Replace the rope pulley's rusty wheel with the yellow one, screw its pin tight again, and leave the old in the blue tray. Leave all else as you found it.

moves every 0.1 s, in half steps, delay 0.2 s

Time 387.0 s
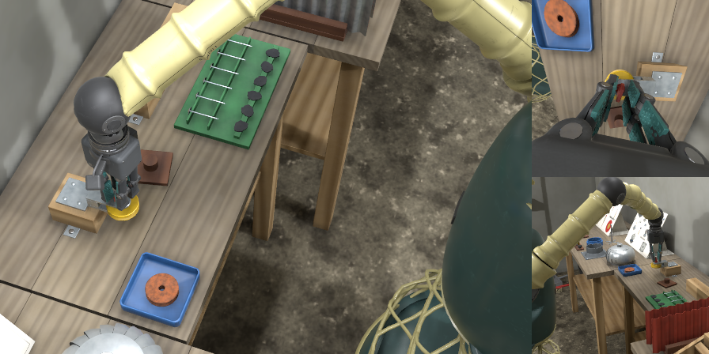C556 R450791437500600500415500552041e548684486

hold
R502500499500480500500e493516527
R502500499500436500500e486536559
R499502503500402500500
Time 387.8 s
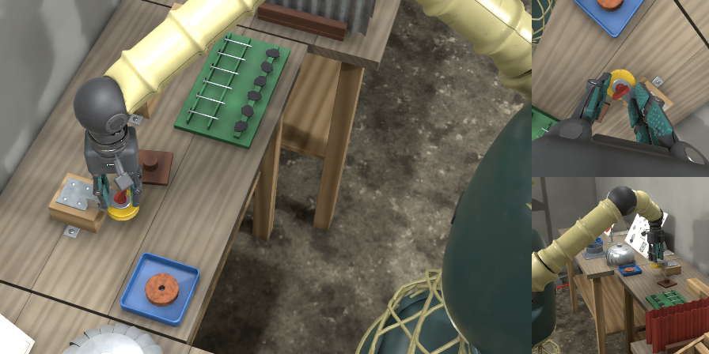C556 R450791436500600500405500470040e544695501

R500502500500392500500
R500500500500396500500e494524522
R502500499500404500500
R502498499500408500500
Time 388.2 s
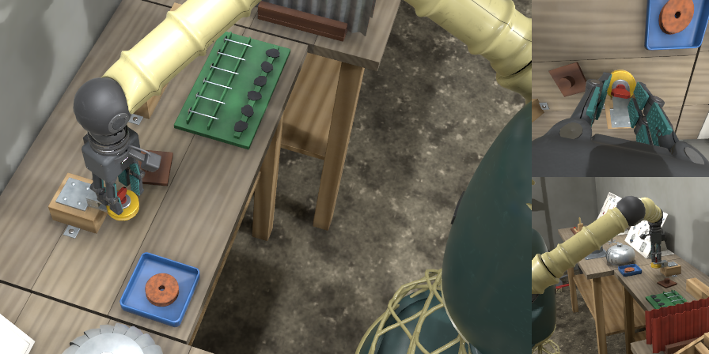C556 R450792437500600500465500406040e541703508

R501502502500402500500
R500502500500396500500
R501500497500394500500e492530518
R500500500500398500500
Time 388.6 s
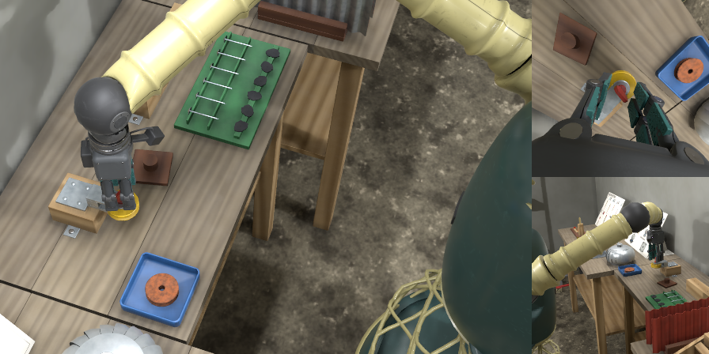C556 R450792436500600500540500408040e539710513

R500500500500398500500
R500502500500398500500
R499502498500398500500
R499500498500398500500
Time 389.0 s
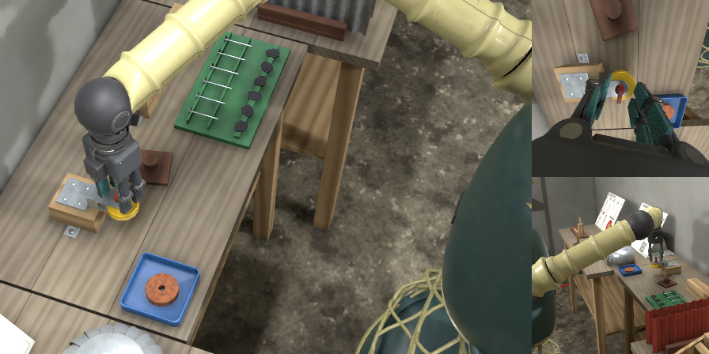C556 R450792437500600500589500455040e538717517

R500498500500396500500
R500498500500396500500
R500500500500398500500
R500500500501398502500
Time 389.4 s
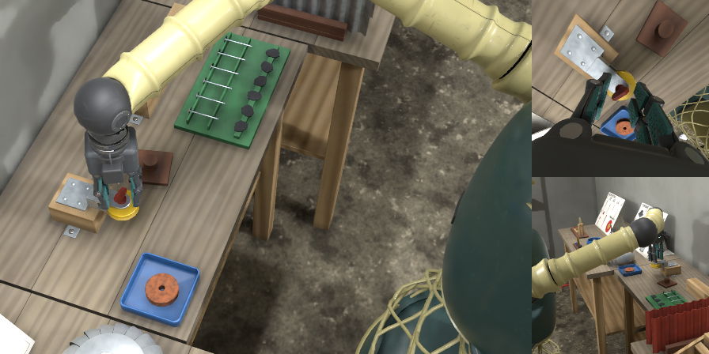C556 R450791436500600500595500532040e536724519

R502502499502398499500
R502498499502398499500
R499500498500396500500
R500500500500396500500
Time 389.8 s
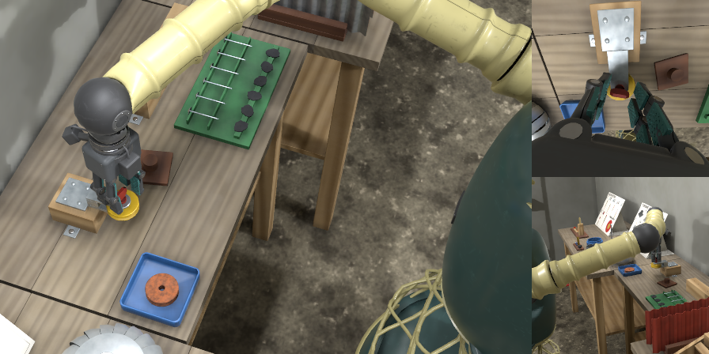C556 R450792436500600500544500590040e535729521

R500500500500398500500
R499500498500398500500e494534506
R500500500500410500460e492546507
R500500500500450500500
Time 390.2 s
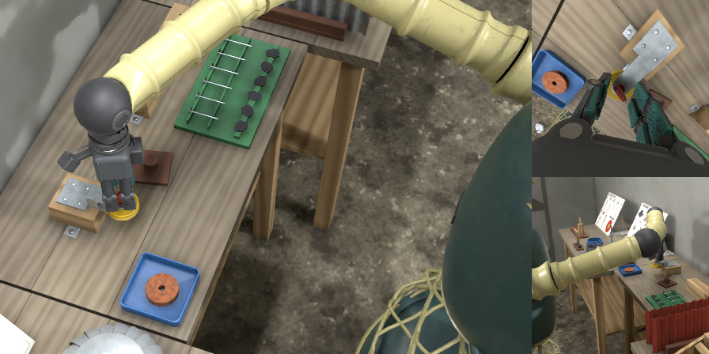C556 R450791436500600500459500591040e534735522

R500500500500486500500
hold
hold
hold
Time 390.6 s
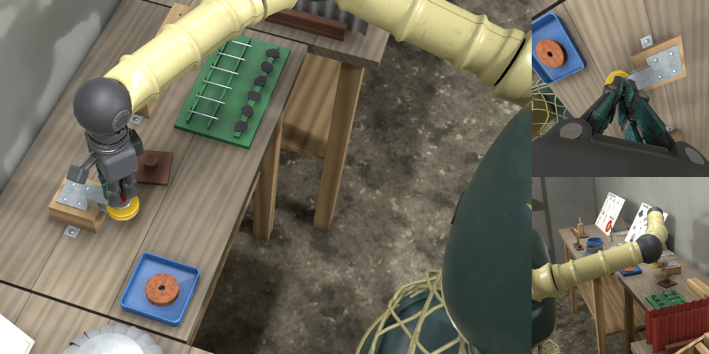C556 R450791436500600500446500584005e534739523

R500500500501514502500e502488499
R500500500500552500500e506462494
R500502500500588500500
R501502502500602500500
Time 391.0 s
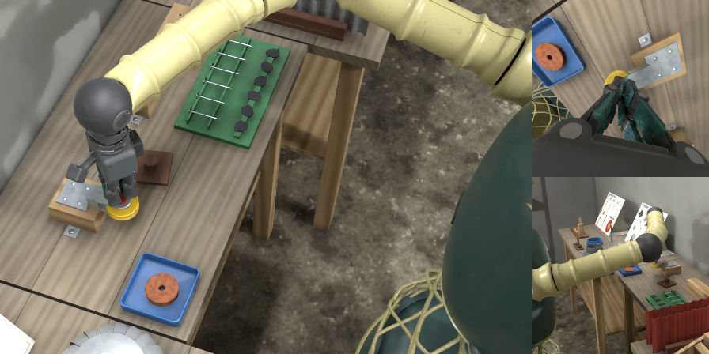C556 R450791436500600499462501593005e534735522

R501502502500604500500
R503502501502606499500
R502502499502606499500
R503502501500604500500
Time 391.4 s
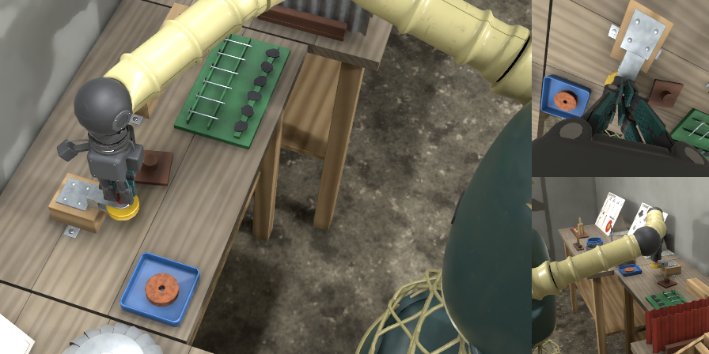C556 R450792436500600500548500588005e535729521

R501502502500604500500
R501502502500604500500
R501502502500604500500
R500502500500604500500
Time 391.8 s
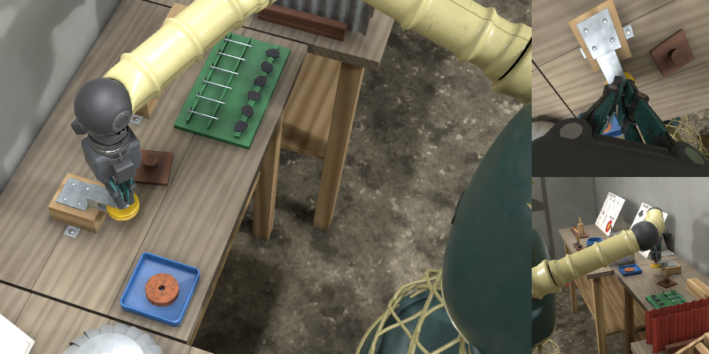C556 R450792436499600500593501538005e536724520

R500502500500604500500
R500502500500604500500e508466486
R500502500500604500500
R501502502500604500500
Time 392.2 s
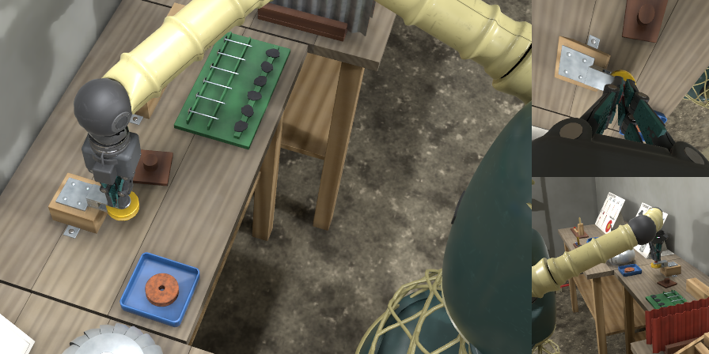C556 R450792436500600500587500451005e538718517

R501502502500604500500
R501502502500604500500
R503502501500602500500
R503502501500602500500
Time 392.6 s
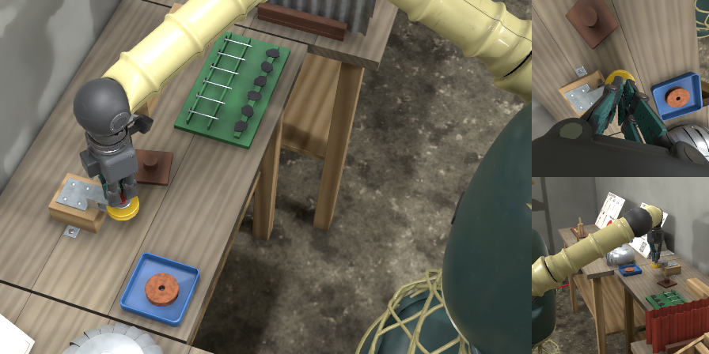C556 R450792436500600500535500406005e539711513

R500502500500606500500e511458471
R500502500502606499500e508466474
R500502500503598501500
R500502500500592500500
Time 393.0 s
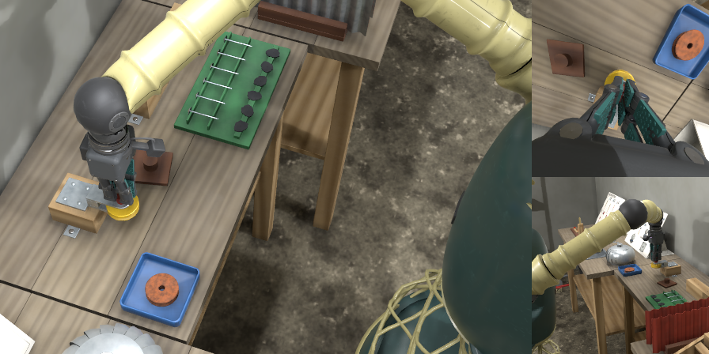C556 R450792436500600500457500410005e541703509

R501502502500598500500
R501502502502604499500
R501502502502606499500
R501502502502608499500
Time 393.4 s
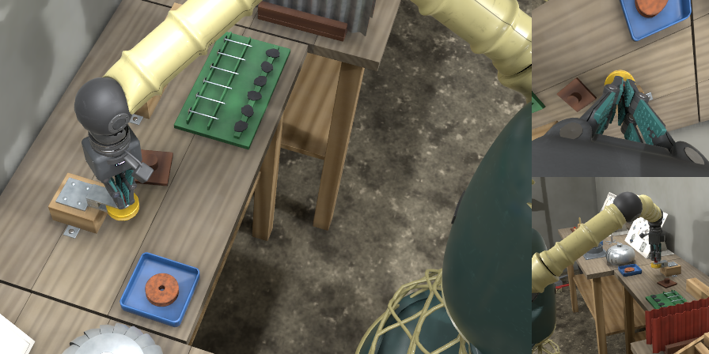C556 R450792436500600500404500473005e543696502

R501502502502608499500
R503502501500602500500
R503502501500568500500
hold
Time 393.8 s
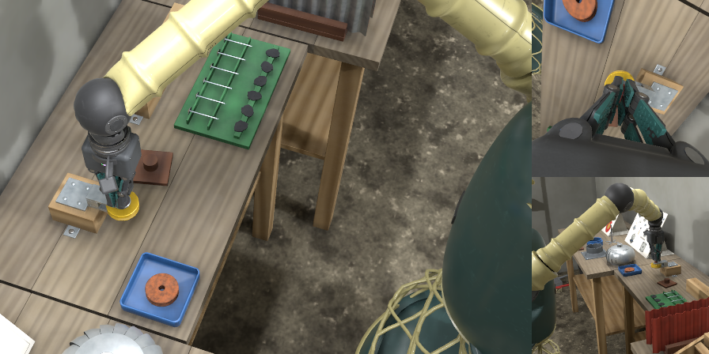C556 R450792436499600500409500542005e546688493

hold
R501502502502500499500
hold
R501502502500500500534
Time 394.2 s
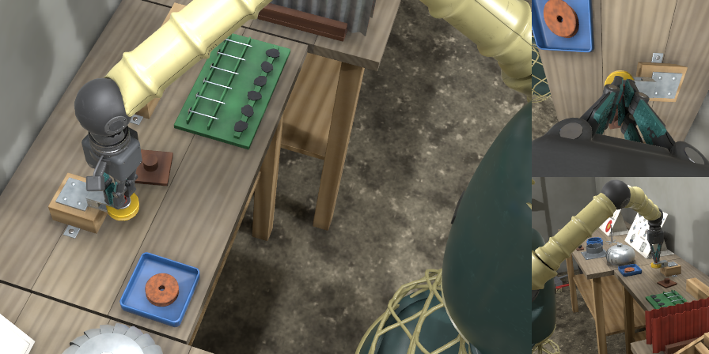C556 R450792436500600500415500552005e546687491

hold
hold
hold
R502498499502494499500
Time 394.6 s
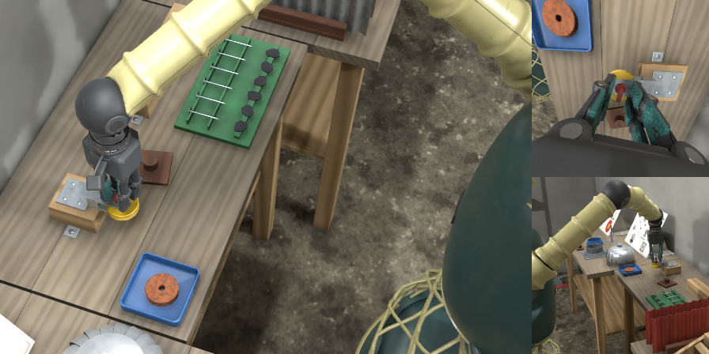C556 R450792437500600500415500553040e546687492

R502500499500460500500
R499500498500422500500
R498500501500404500500
R500500500500400500500
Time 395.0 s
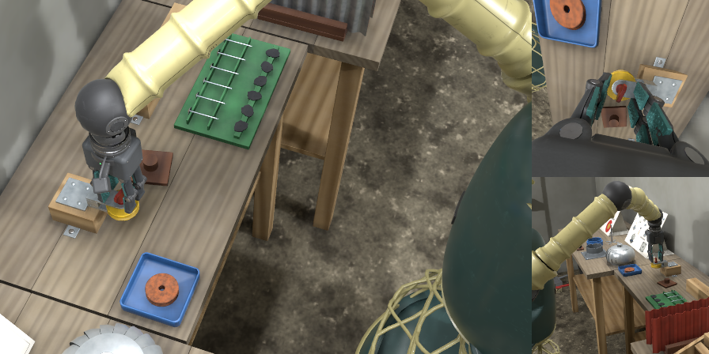C556 R450792437500600500403500525040e545690495

R502500499500400500500
R500498500500400500500
R498500501500402500500e491532528
R500502500500402500500
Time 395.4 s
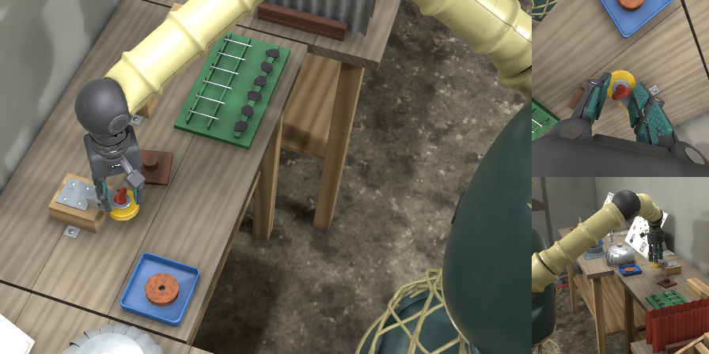C556 R450792437500600500413500450040e543699505

R501500497500402500500
R500500500500400500500
R499500503500400500500
R500500500500400500500
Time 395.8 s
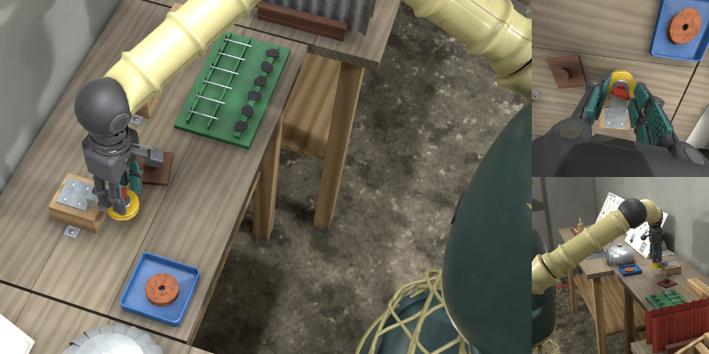C556 R450792437500600500481500402040e540706511

R501500497500400500500
R500500500500406500460
R500502500500440500500
R499502498500478500500
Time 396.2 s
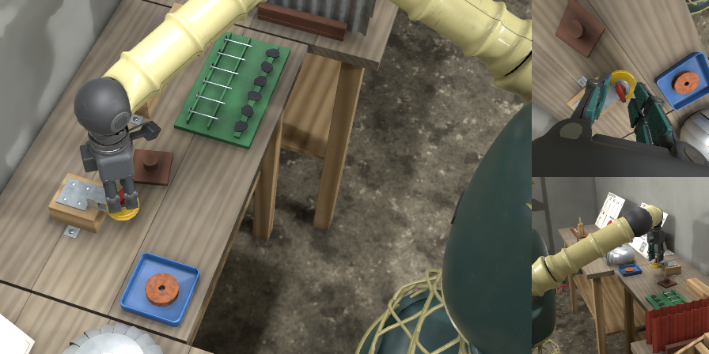C556 R450792437500600500550500413028e539714515

R502500499
hold
hold
R500500500502506499500
R500500500502538499500
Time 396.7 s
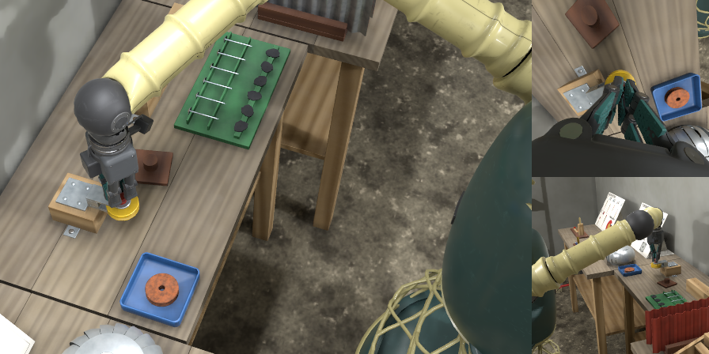C556 R450792436500600499554500416005e538715516

R500500500500574500500
R500500500500590500500
R501500502502592499500
R501500502502580499500
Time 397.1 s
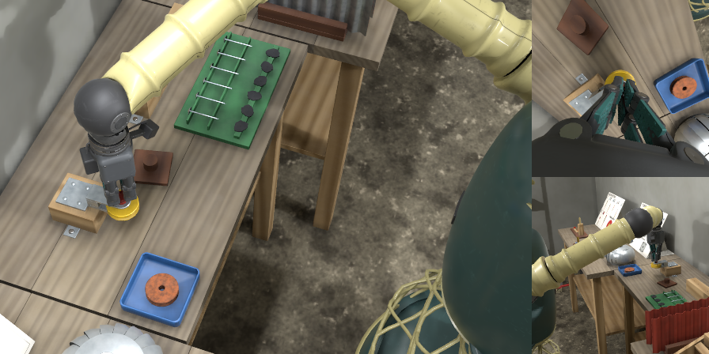C556 R450792436500600500519500402005e539711514

R501500502500562500500
R501500502500554500500e506476483
R501500502502552499500
R501500502502534499500
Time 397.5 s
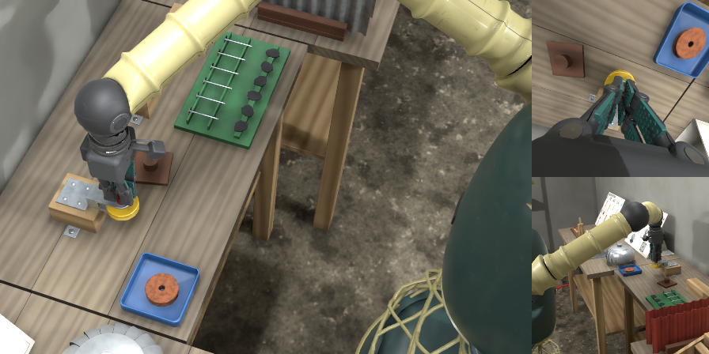C556 R450792436500600499465499406005e541705510

hold
hold
R499500503500510500538
hold
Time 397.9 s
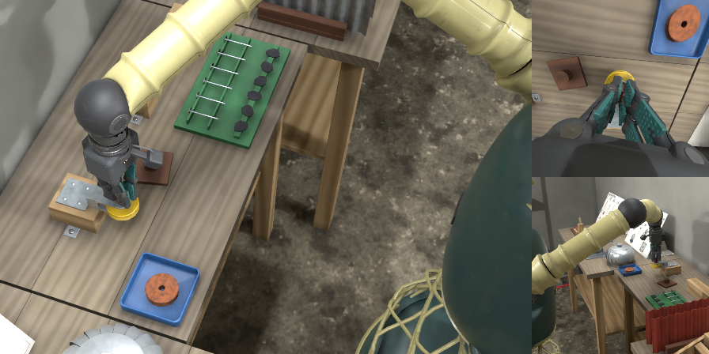C556 R450792436500600500451500413007e541704509

R500500500
hold
R500498500500502500524
R500484500
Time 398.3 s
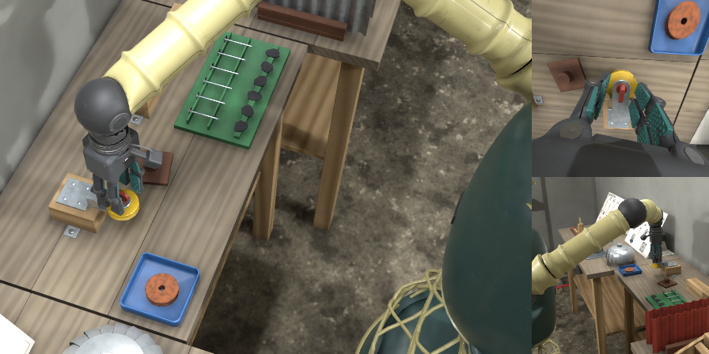C556 R450792437500600500447500415046e541704509

R502464499
R501438497
R496418498
R496418498
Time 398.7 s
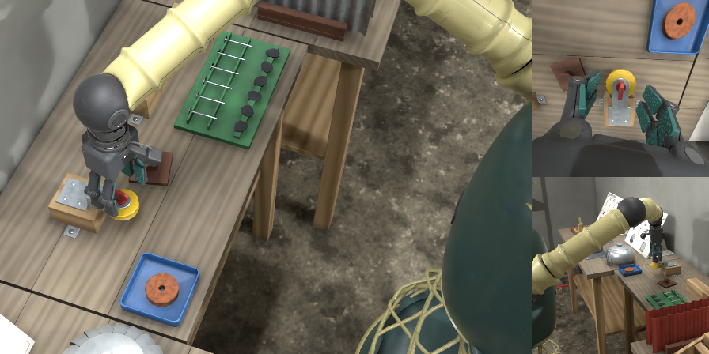C556 R450787437500600500447500415070e543701508

R499430498
R500458500
R500486500
hold
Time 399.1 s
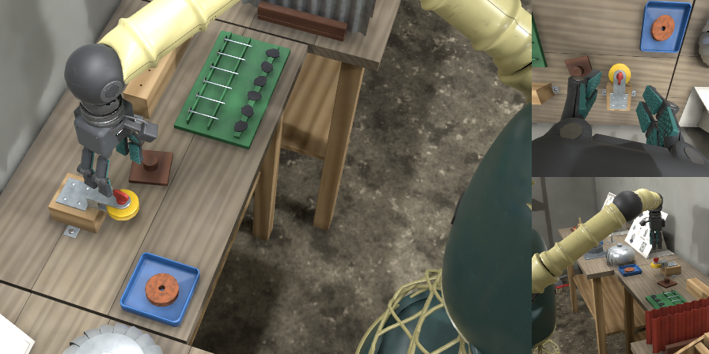C556 R449770436499600500447500415070e545695507

hold
hold
hold
R500502500
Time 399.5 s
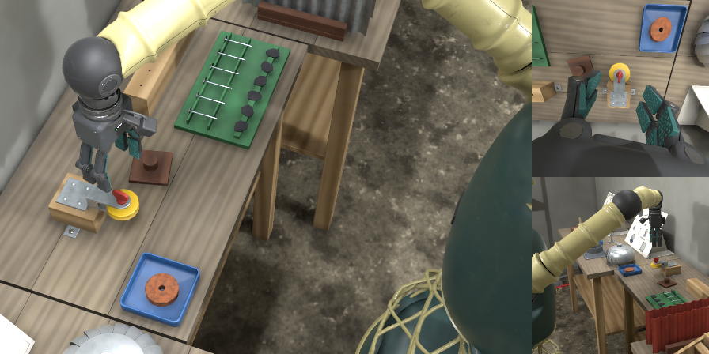C556 R449770436500600500447500415070e545695507

R500504500
hold
hold
R500500500
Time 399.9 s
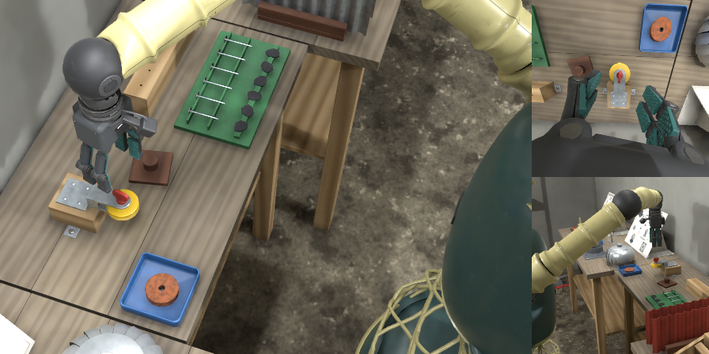C556 R449770436500600500447500415070e545696507

hold
hold
hold
hold
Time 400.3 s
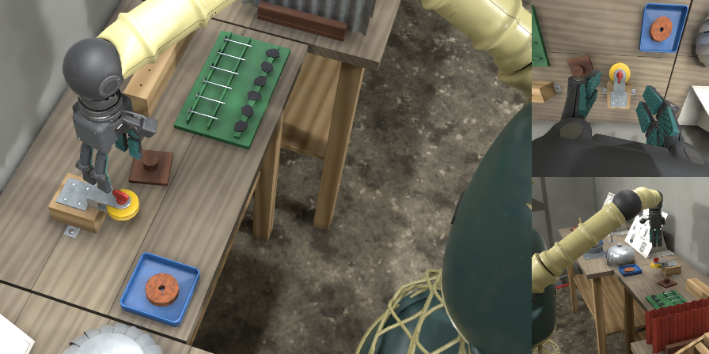C556 R449770436500600500447500415070e545696507

hold
hold
hold
hold
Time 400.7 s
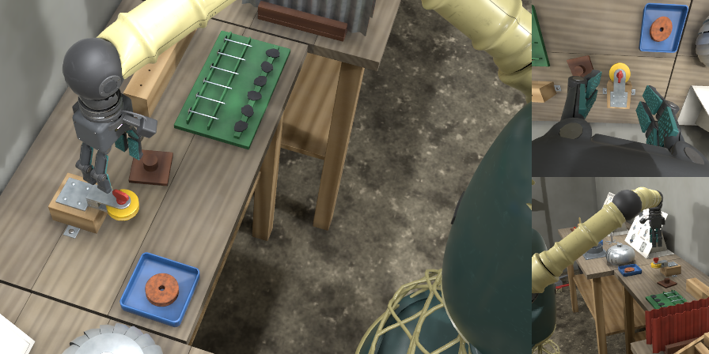C556 R449770436500600500447500415070e545696507

done
